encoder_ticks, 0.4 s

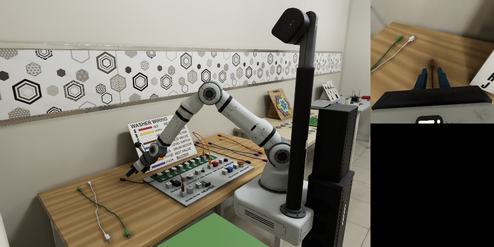R joints -38 43 100 36 -15 152, 648 420 872, 68 34 -64, 45 -89 1, 26. Torso joints 455. Base. Camera -384 958 1415, 72 -65 -25, -68 -73 -3
1613,2542,3182,2453,1875,3782,26,455,0,0,2048

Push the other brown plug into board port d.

1611,2614,3087,2602,1876,3667,26,455,0,0,2048
